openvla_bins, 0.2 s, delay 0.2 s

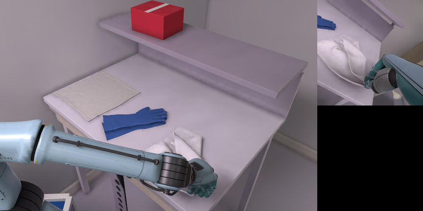R 108 263 835, 3 76 65, 70 -48 53, 0, tips 18 48 149, 25 63 150, 4 59 150, -15 57 145, -33 60 130. Camera 788, 0 -79 -61

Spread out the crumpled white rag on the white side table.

128 137 127 128 129 129 0 128 128 128 128 128 128 128 128 128 128 128 128 128 128 128
